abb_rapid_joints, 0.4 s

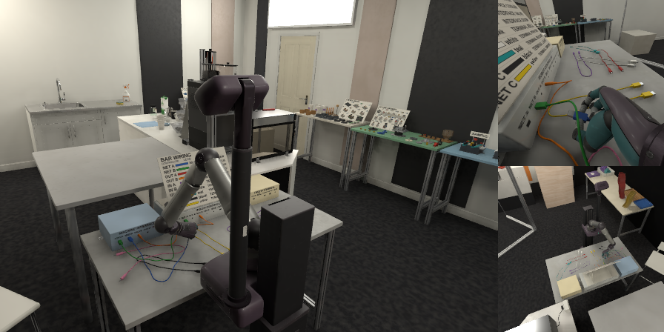R joints -1 57 26 101 93 -75 28, 562 0 50, 61 -24 -75, -34 -94 2, 4, tips 18 33 107, 19 59 109, 7 45 62, -10 43 56, -22 42 51. Torso joints 704. Base. Camera -661 619 901, 73 -59 -34, -62 -79 4
MoveAbsJ [-1.2,57.0,26.0,101.1,92.8,-75.1,27.6], vmax, fine, tool0;
g_MoveTo 4.3;
Set_thumb [18.0,32.7,106.6];
Set_index [19.3,58.8,108.7];
Set_middle [6.5,45.2,62.3];
Set_ring [-10.0,43.0,55.7];
Set_little [-21.8,41.6,51.1];
Set_torso [704.1];
Set_base [0.0,0.0,0.0];

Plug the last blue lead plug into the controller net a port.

MoveAbsJ [4.4,57.0,25.6,95.7,86.7,-62.1,3.3], vmax, fine, tool0;
g_MoveTo 0.0;
Set_thumb [19.2,47.6,98.6];
Set_index [21.4,43.5,99.1];
Set_middle [6.6,45.2,62.2];
Set_ring [-10.1,43.3,55.4];
Set_little [-21.4,41.5,51.1];
Set_base [0.1,0.0,0.0];
